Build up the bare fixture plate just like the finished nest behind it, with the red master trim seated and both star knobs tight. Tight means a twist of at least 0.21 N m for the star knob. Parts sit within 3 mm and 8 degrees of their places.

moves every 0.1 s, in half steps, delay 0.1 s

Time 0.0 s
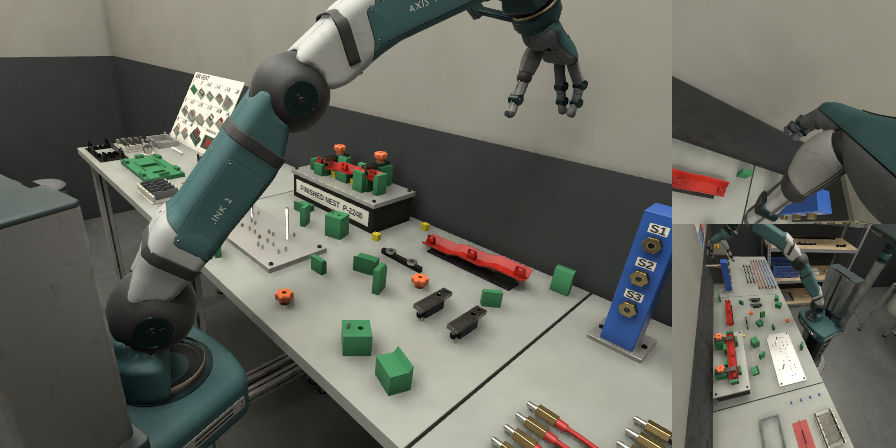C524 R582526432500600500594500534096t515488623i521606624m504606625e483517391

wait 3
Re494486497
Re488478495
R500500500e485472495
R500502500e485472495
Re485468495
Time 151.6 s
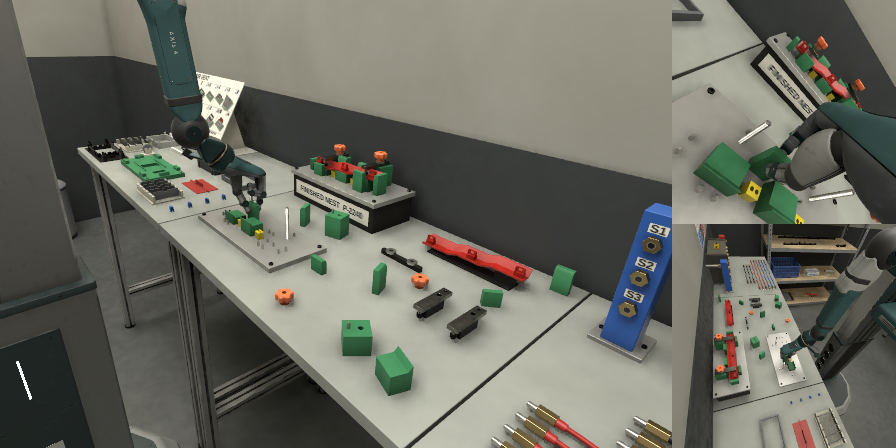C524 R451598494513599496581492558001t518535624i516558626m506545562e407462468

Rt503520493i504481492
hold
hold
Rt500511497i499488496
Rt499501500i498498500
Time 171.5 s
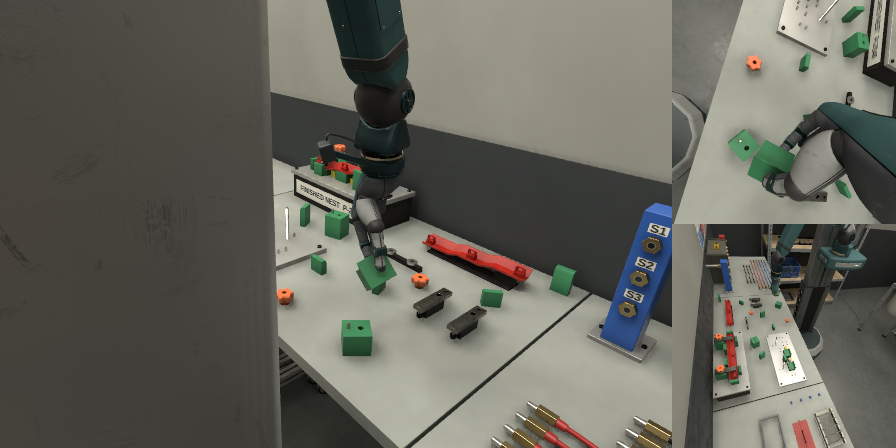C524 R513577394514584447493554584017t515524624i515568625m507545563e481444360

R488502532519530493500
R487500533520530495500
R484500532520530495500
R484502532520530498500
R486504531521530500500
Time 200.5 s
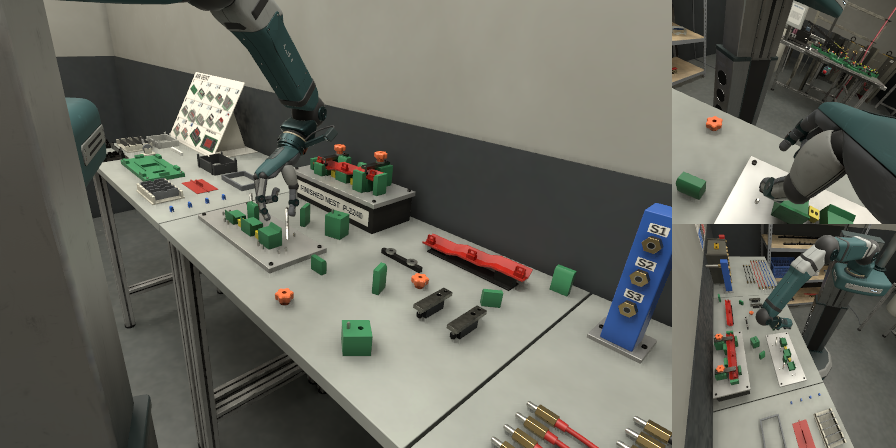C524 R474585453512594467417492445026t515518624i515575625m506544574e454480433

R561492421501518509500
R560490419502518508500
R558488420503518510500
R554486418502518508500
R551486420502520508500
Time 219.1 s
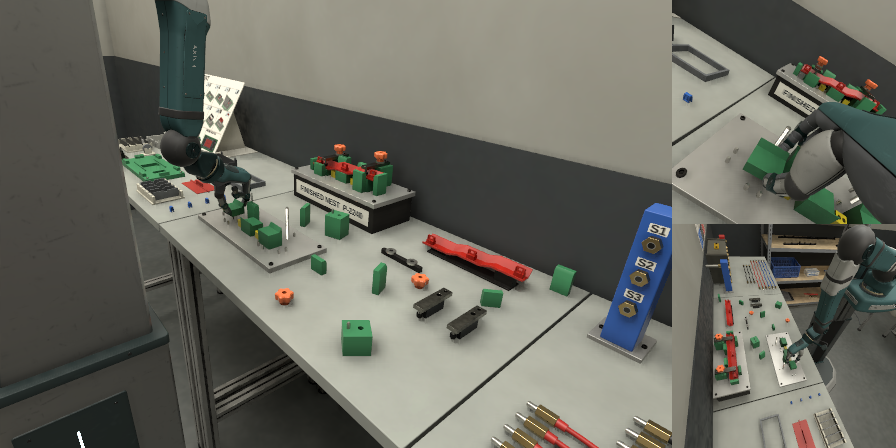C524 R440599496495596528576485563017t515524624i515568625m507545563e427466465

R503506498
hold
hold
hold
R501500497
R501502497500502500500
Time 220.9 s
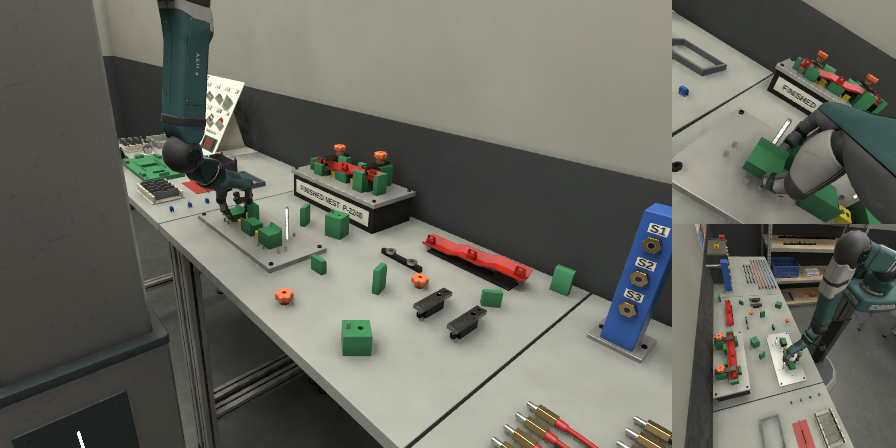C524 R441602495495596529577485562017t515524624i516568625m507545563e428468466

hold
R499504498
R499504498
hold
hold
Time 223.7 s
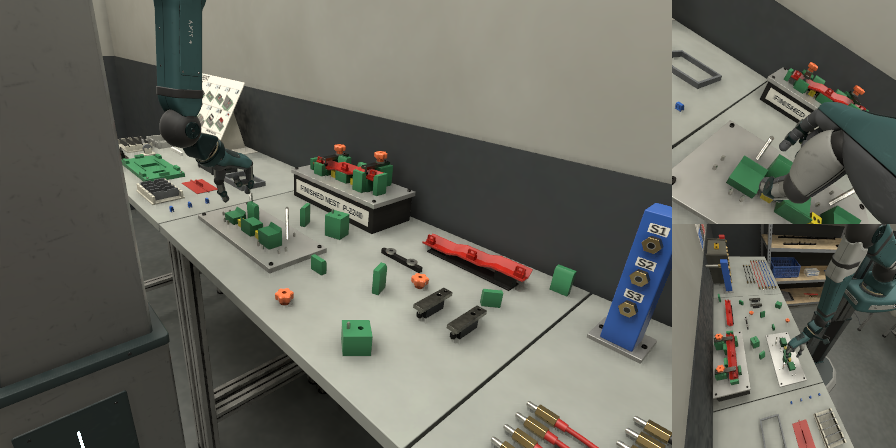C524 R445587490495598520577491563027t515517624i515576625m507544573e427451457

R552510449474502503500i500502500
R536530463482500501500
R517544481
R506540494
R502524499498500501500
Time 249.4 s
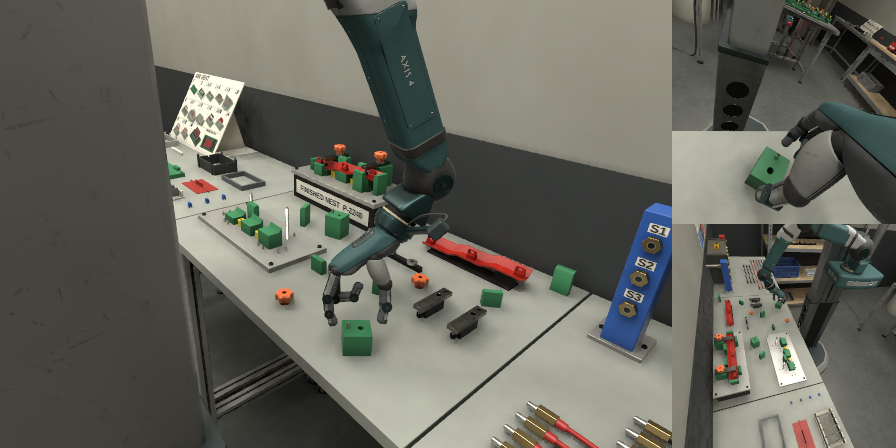C524 R508599387506597475400505497039t515509624i515584625m506544574e489472387

R502512499
R502512499
R500510500
R500512500
R500512500
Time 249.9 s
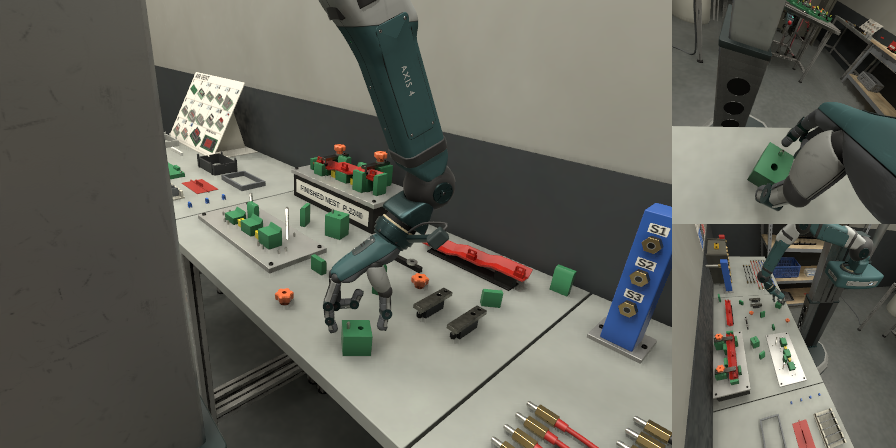C524 R508602387506597475400505497039t515509624i515584625m506544574e490475387

R500512500
hold
hold
hold
R498500501500500500500t500505500i500495500
hold
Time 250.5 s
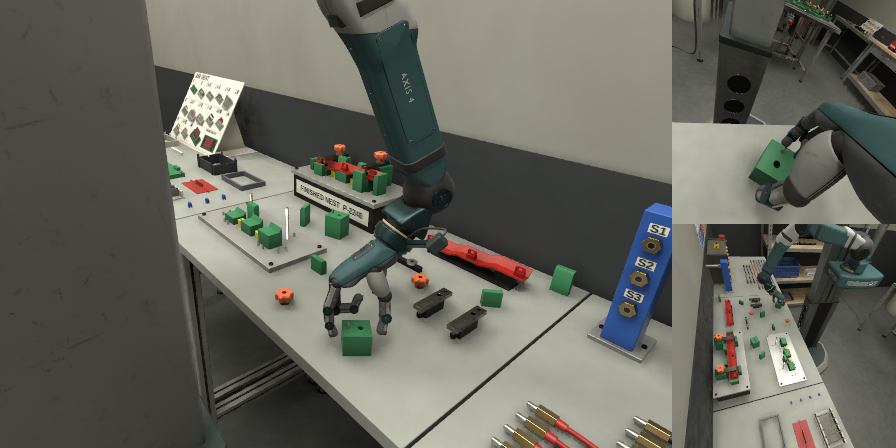C524 R508603387506597475400505497038t515510624i515583625m506544574e490476387

Rt500505500i500495500
Rt500504500i500495500
Rt500503500i500495500
Rt500503500i500495500
Rt500504500i500494500
Rt500504500i500494500
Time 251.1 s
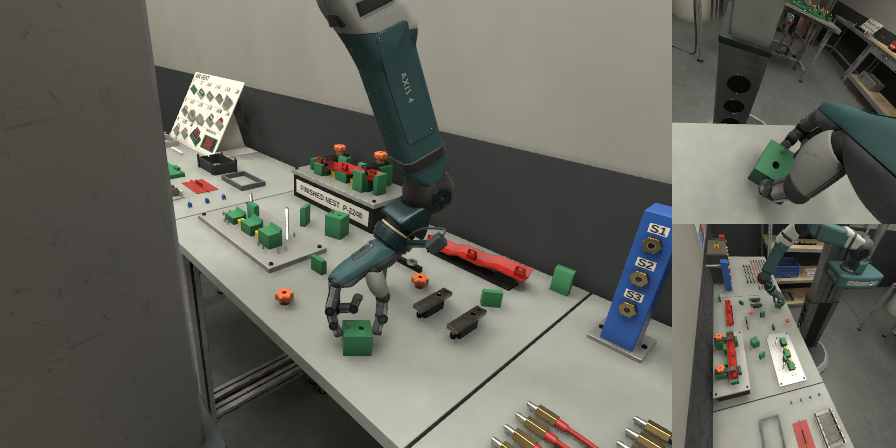C524 R508603387506597475400505497026t515517624i515574626m506544574e490476387

Rt501500500i500498500
Rt501507499i501492498m500500499
Rt501515497i502485496m500500497
Rt501521496i502481495
Rm500500497
Rt501521495i502481495m500500497
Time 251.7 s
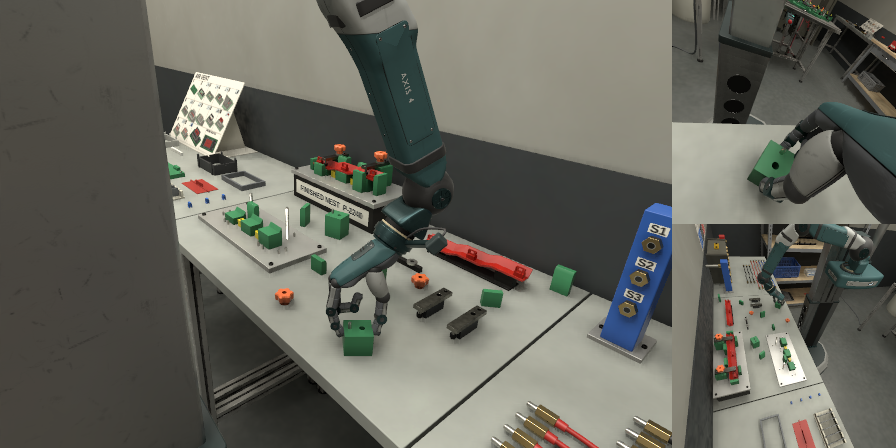C524 R508603387506597475400505497024t515518624i515572625m506544571e490476387

Rm500500497
Rm500500497
hold
Rt501520496m500500497
hold
Rm500500497
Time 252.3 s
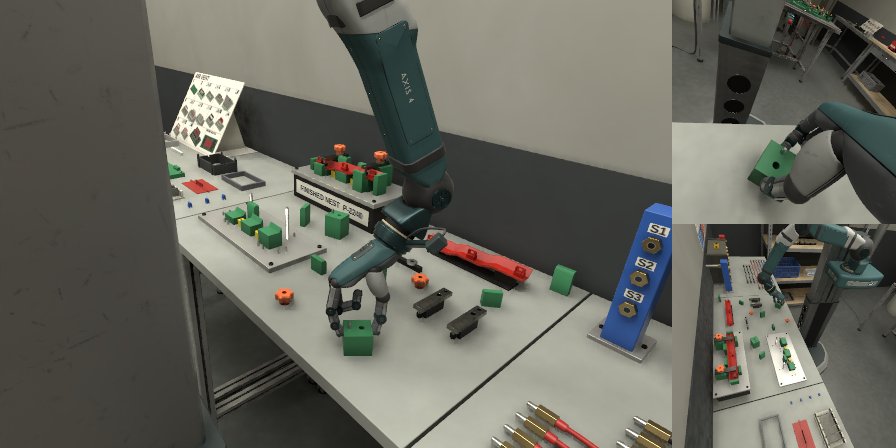C524 R508603387506597475400505497024t515519624i514572625m506544566e490476387

R500498500
R500496500
R500488500m500501499
R498470501
R498450504499502498500
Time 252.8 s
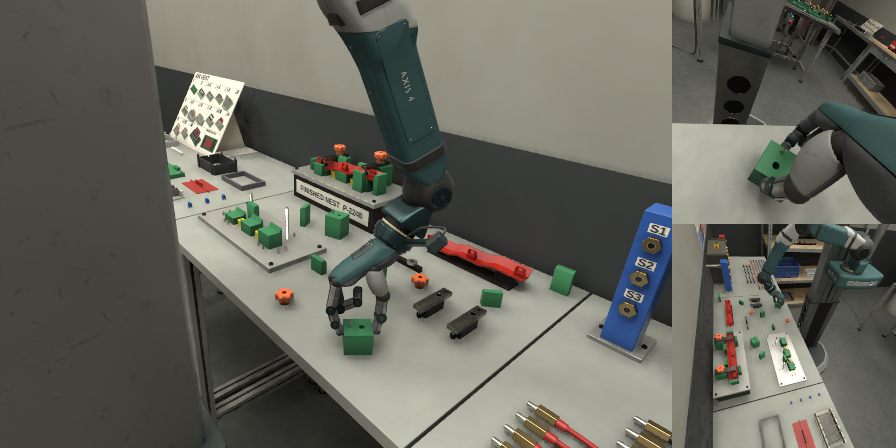C524 R508601387506597475400505497024t515519624i514572625m506544563e489474387

R494438510493508492500
R491438517489516485500
R490454522485522478500
R490472522486528476500
R491482521488530475500
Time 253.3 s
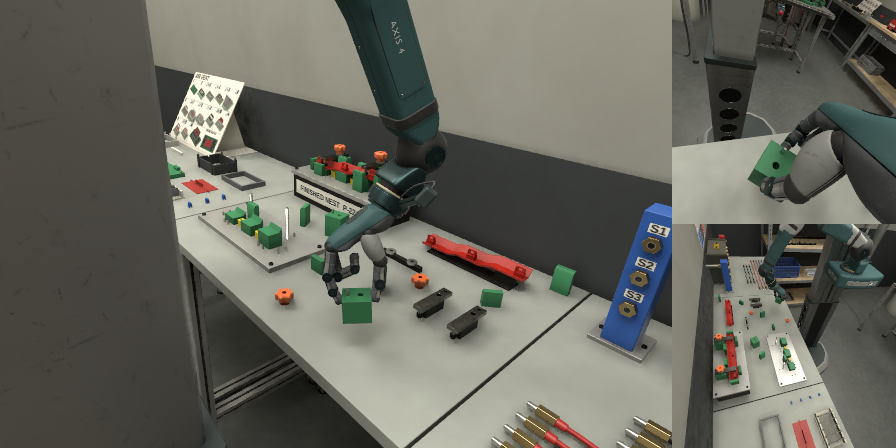C524 R506588391515592465403520511024t515519624i514572625m506545563e483460390

R492482518489530476500
R492482518491530477500
R490484519491532477500
R491484521493534476500
R491484521494532478500
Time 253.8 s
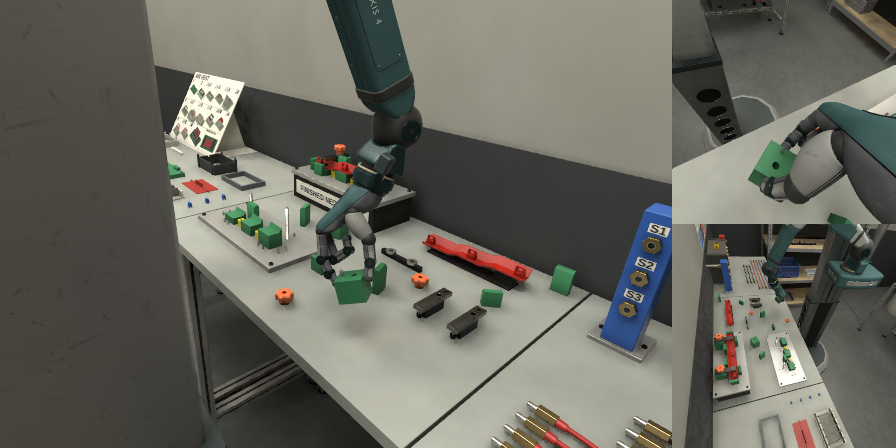C524 R504584396523585452416542534024t515519624i514572625m506545563e478452393

R493484520497534479500
R492484518497534479500
R492482518500534479500
R494482517500534479500
R494482517502536480500
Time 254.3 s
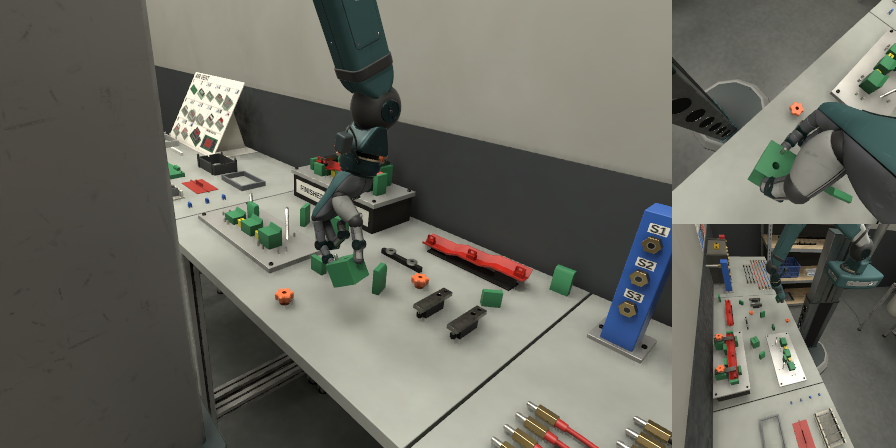C524 R502579401523580444436555553024t515519624i514572625m506545563e472445394

R495480519503536482500
R494482522503536482500
R494484526506536483500
R493488532506536483500
R489490537509536483500
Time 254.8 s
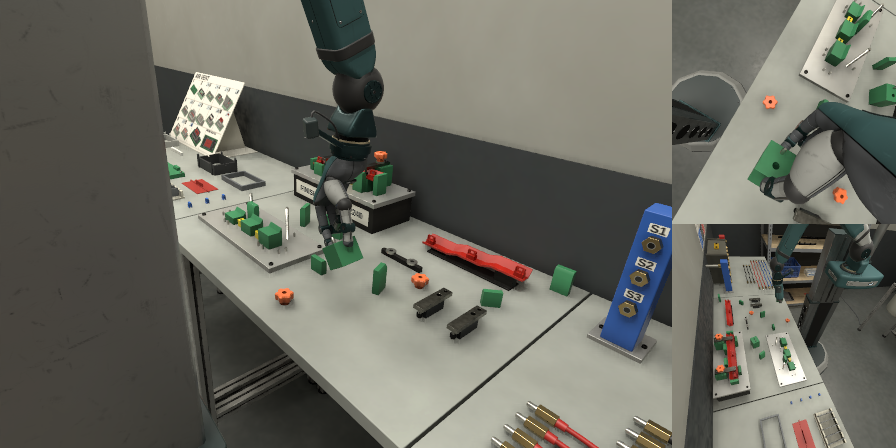C524 R500575407517579440466561571024t515519624i514572625m506545563e467440394

R488494546512536484500
R487498554512536484500
R486500559513536486500
R482500561515534487500
R482500561516534488500
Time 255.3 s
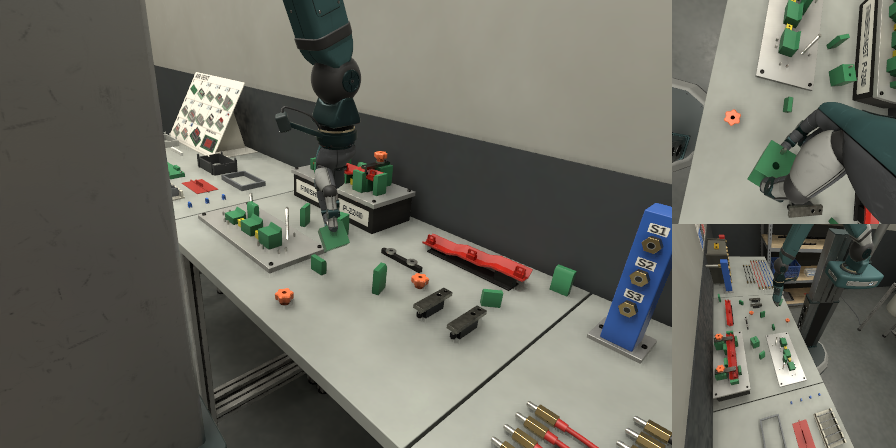C524 R496574420509583444500556583024t515519624i514572625m506545563e462437398

R485498557519534489500
R487498558520536491500
R486498559521534492500
R484500556522534494500
R484500556523534496500
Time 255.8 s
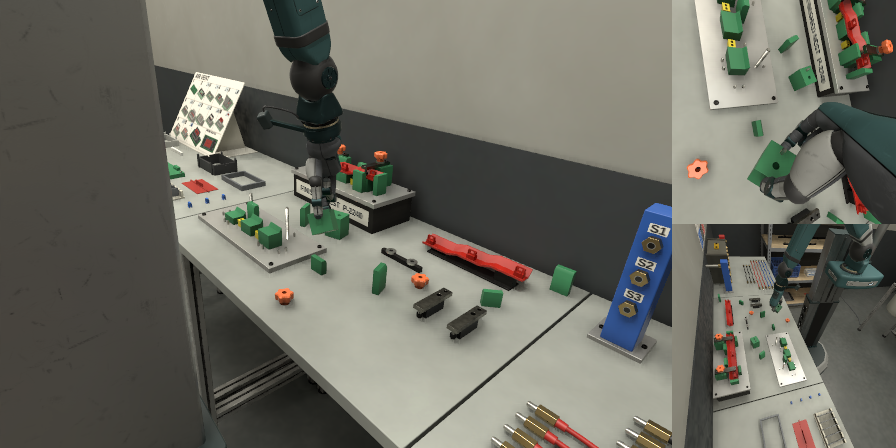C524 R492575435500591458530540586024t515519624i514572625m506545563e457437403

R484498556524534498500
R485498555525532499500
R485498555525532499500
R485500555526532501500
R485500555527530503500
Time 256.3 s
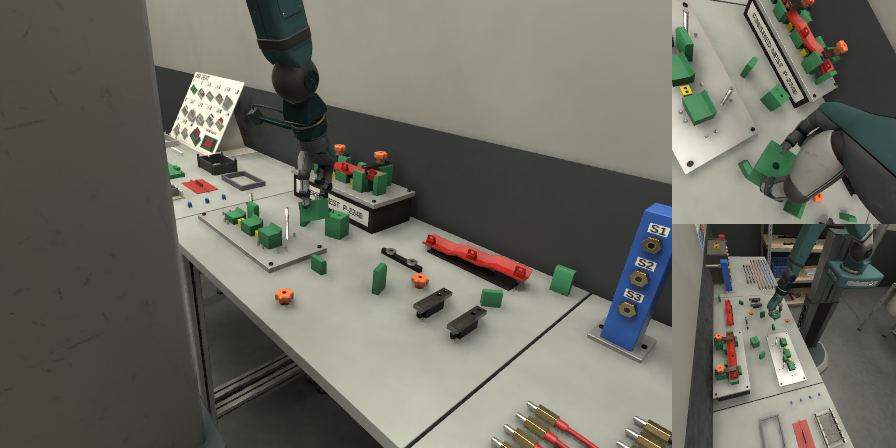C524 R488575450492597479556522580024t515519624i514572625m506545563e454438407

R482502552528530505500
R481502550528530505500
R482504549527528507500
R487502545526524508500
R488502539523522508500
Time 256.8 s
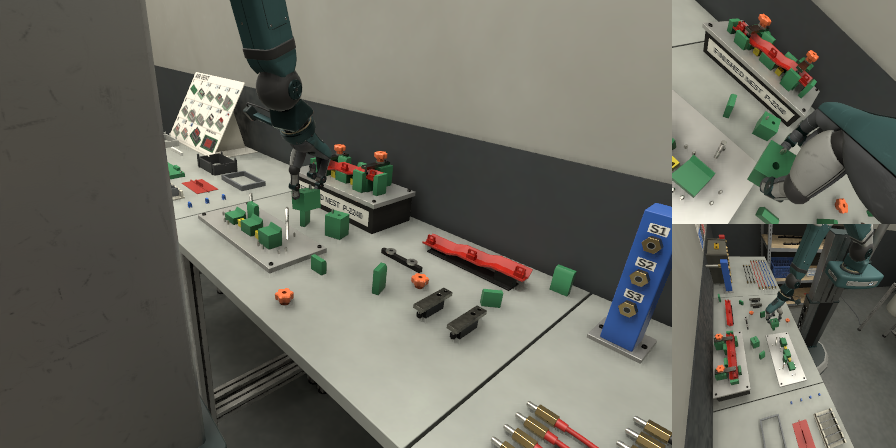C524 R484575465484598507576507565024t515519624i514572625m506545563e452441411

R491500528517516506500
R495500519512510505500
R496498509507504500500t500520495
hold
hold
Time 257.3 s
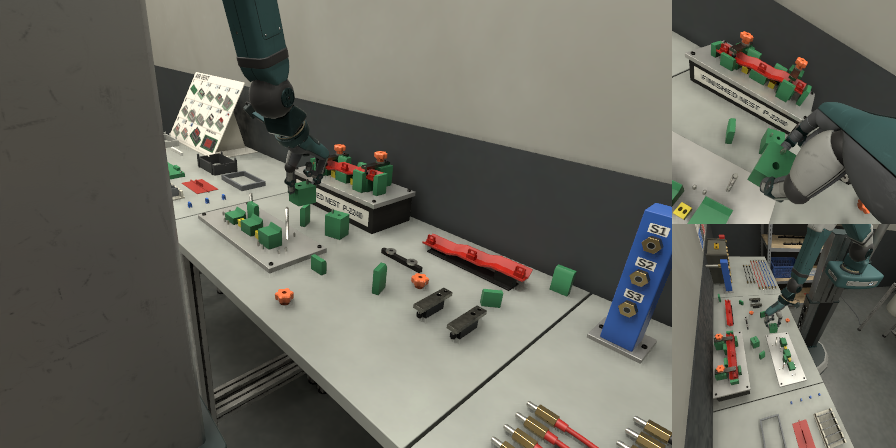C524 R482575470483597518581503559024t514519624i514572625m506545563e451443413

R500500500
B501500500
B508500502
B522500506
B538500510
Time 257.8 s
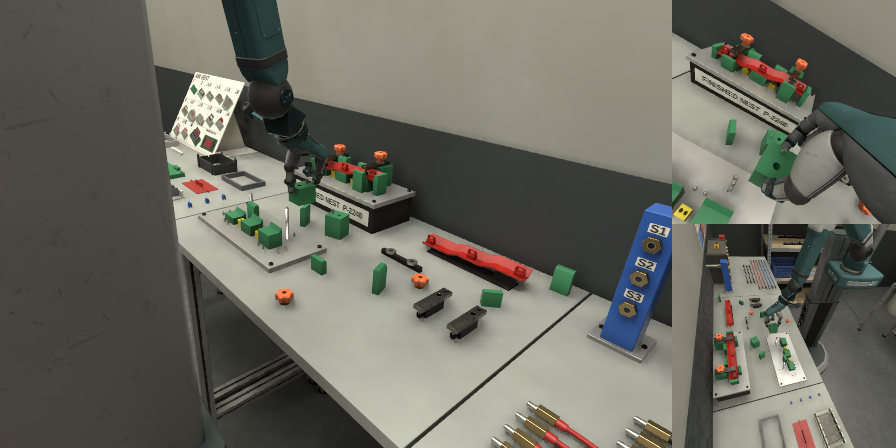C524 R481575471483597518581503559024t513519624i514572625m506545563e449443416

B551501514
B558501516
B560501516
B555501513
Rt502520496 B546501512
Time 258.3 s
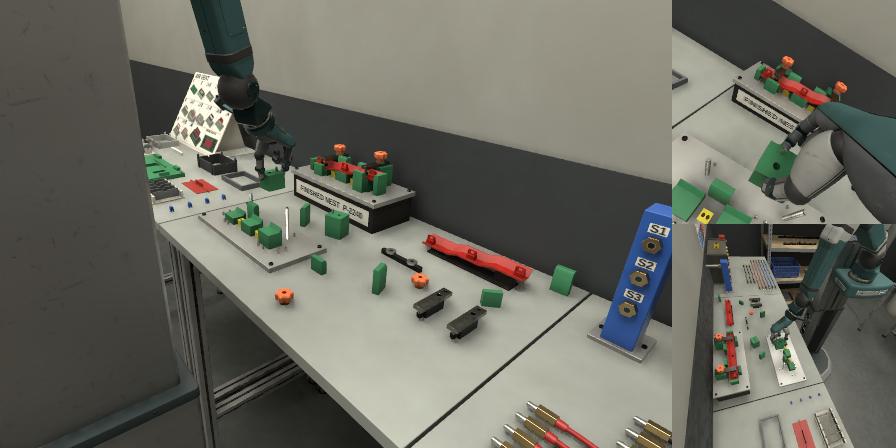C524 R459575496482597517578503563024t513519624i514572625m506545563e429443440

B532500508
B517500503
hold
hold
hold
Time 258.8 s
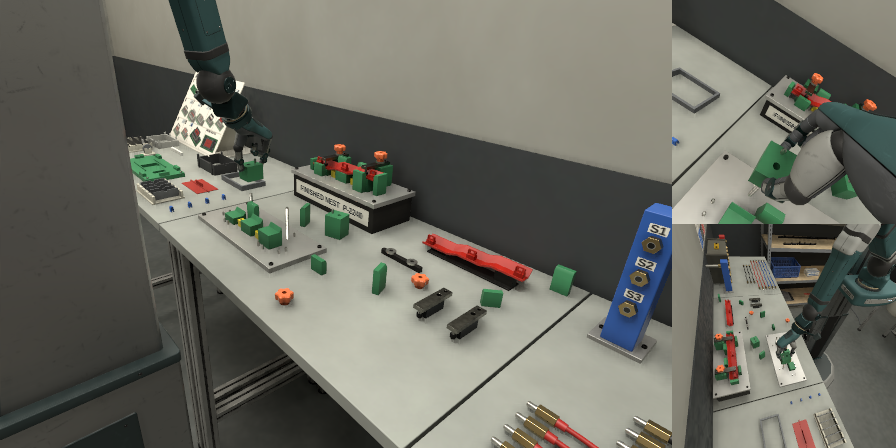C524 R449575506482597517576503564024t513519624i514572625m506545563e422443447

hold
hold
hold
R502506499501502502500t503520496
R501514502502506503500
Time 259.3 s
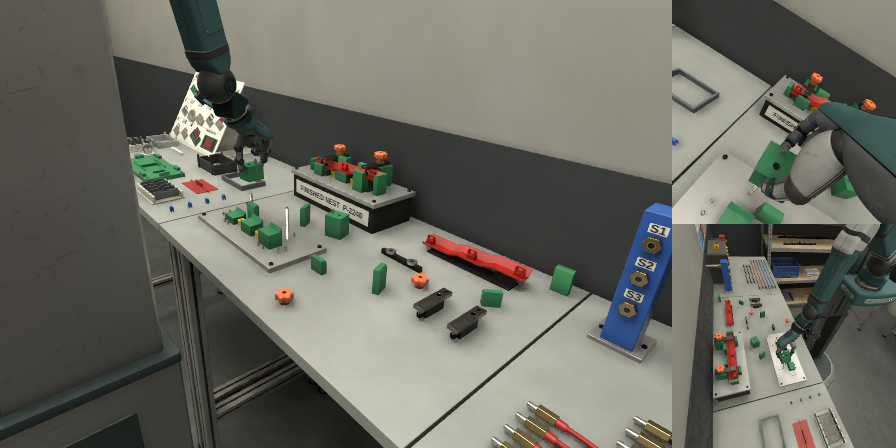C524 R449575506482597517576503564024t513519624i514572625m506545563e422443448

R501522502
R502522499
R501520497
R499518498
R499516498
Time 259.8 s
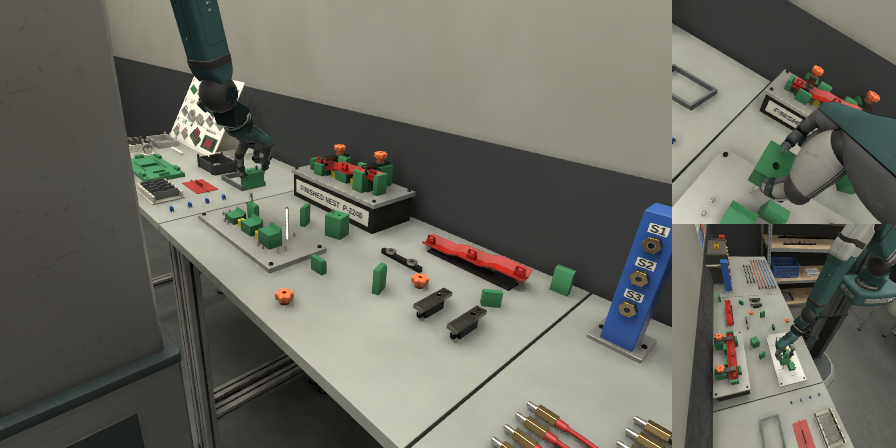C524 R450581506481596518578504562024t514518624i514572625m506545563e424447450

R499514498
R500510500
R500506500
hold
R500500500
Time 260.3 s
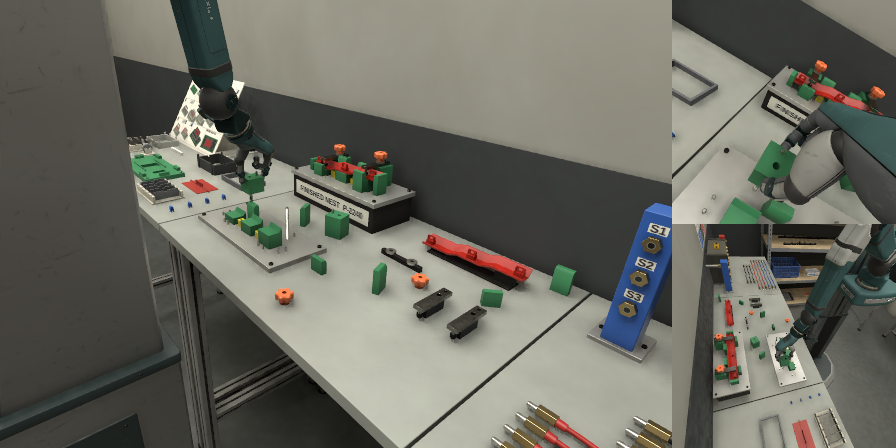C524 R449584506481596518578504562024t514518624i514572625m506545563e425449451

R500500500
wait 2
R501500502
R501502502
hold
R500504500
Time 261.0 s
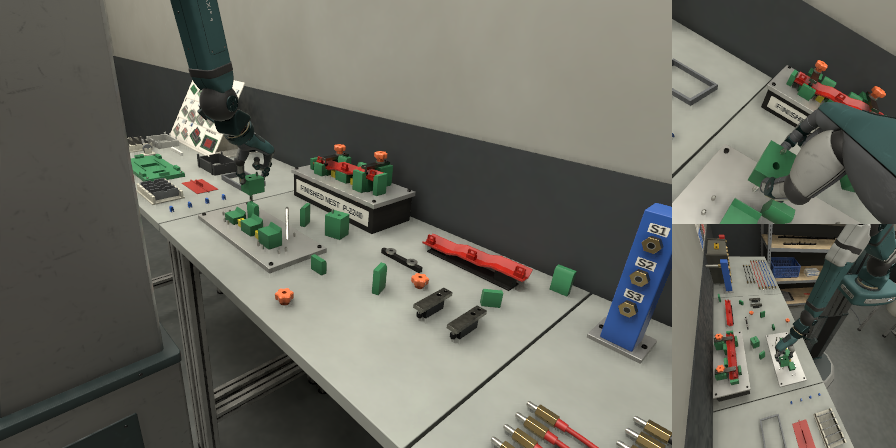C524 R450584506481596518578504562024t514518624i514572625m506545563e425450451

hold
R498504501
hold
R500502500
R500502500
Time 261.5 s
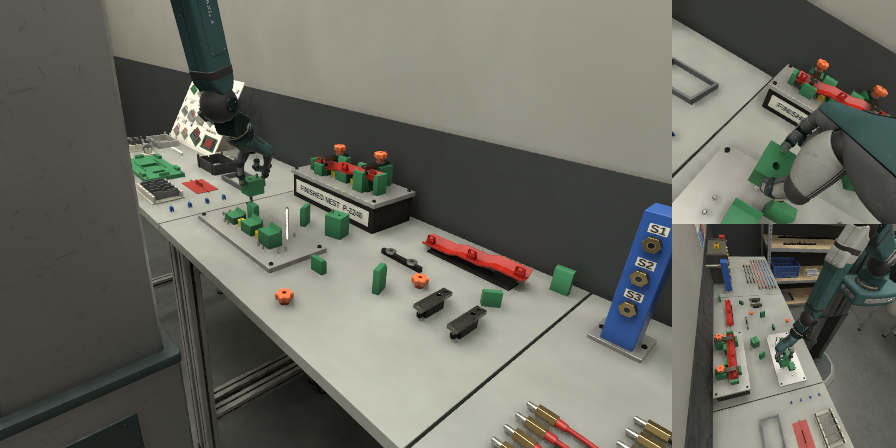C524 R449585506480596518578504563024t514518624i514572625m506545563e425451452

R500504500
R500504500
R499504498
R499506498
R500510500
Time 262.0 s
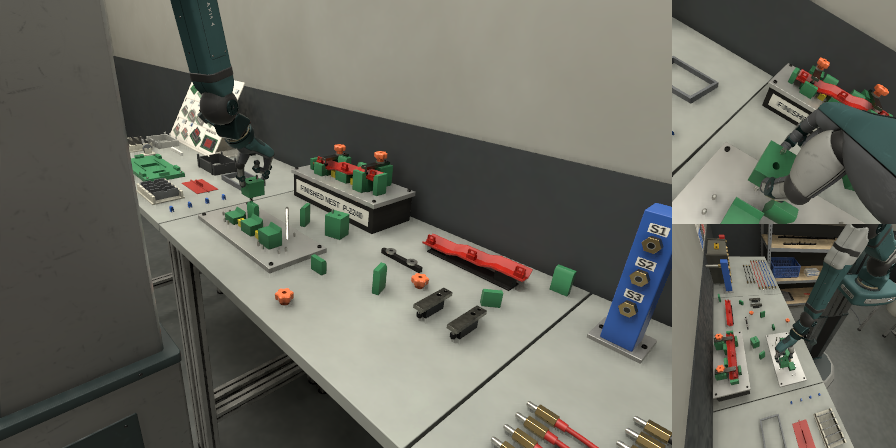C524 R449586506481596518578504562024t514518624i514572625m506545563e425452452

R500512500
R502512499
R502512499
R502512499
R500512500
